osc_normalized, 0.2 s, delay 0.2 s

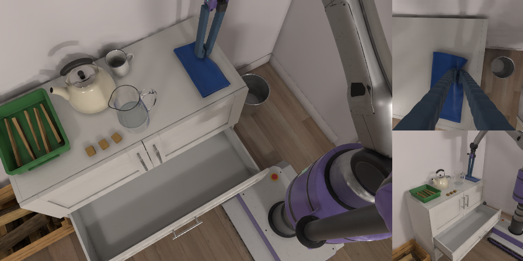R 791 85 881, 1 16 -99, -3 -99 -16, 4. Camera 94 528 2021, 32 -19 -93, -50 -87 1

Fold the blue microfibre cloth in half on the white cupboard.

[-0.003, 0.000, 0.016, 0.000, 0.000, 0.000, 1.00]
